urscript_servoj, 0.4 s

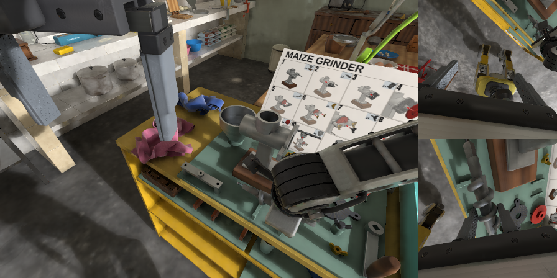R joints 101 25 -118 129 -115 81 43, 361 -109 76, 36 -17 -92, 83 -38 40, 39. L joints 114 38 -61 123 -47 113 -82, 246 134 369, 0 0 -100, 0 -100 0, 110. Torso joints 431. Base. Camera 122 15 471, 73 13 -67, 18 -98 0
servoj([1.7641, 0.4366, -2.0625, 2.2478, -2.0157, 1.4179, 0.7467]) # right
rq_move(165) # right
servoj([1.9899, 0.6712, -1.0627, 2.1400, -0.8221, 1.9695, -1.4248]) # left
rq_move(0) # left
set_torso([0.431])
set_base([0.000, 0.000, 0.0000])

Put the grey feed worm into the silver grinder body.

servoj([1.9181, 0.6496, -2.0852, 2.3240, -1.9077, 1.4389, 0.5530]) # right
rq_move(188) # right
servoj([1.9929, 0.6700, -1.0617, 2.1374, -0.8194, 1.9712, -1.4240]) # left
set_torso([0.430])
set_base([0.000, 0.000, 0.0002])
